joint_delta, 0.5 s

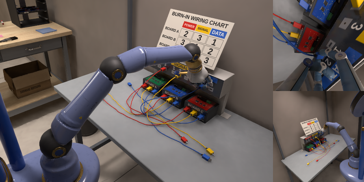R joints 15 37 -4 57 15 55 -21, 730 -163 1029, 55 1 -83, 83 -3 55, 23, tips 0 28 101, 14 3 144, -14 6 144. Torso joints 415. Base. Camera -134 -618 1569, 59 61 -53, 73 -68 3

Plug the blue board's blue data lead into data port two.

R500504499491499510502514t500500500i509508501m491506501 B500500500
